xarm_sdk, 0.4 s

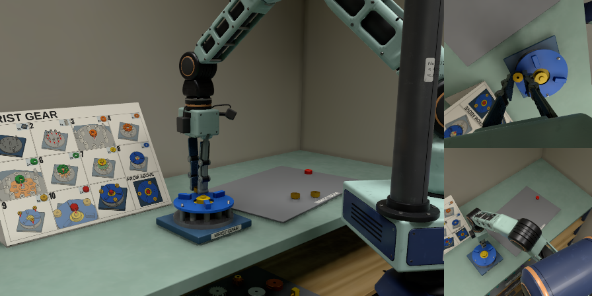R 370 417 89, -1 0 -100, -90 -43 1, 24. Base. Camera -691 492 386, 97 -12 -19, -12 -99 0
arm.set_servo_cartesian([370.4, 416.9, 88.8, 179.7, 0.4, -64.3])
arm.set_gripper_position(151)
base.move(0.0, 0.0, 0.0)

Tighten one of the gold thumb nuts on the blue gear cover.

arm.set_servo_cartesian([371.4, 415.9, 88.7, 179.7, 0.1, -98.1])
arm.set_gripper_position(122)
base.move(-0.2, 0.0, 0.0)
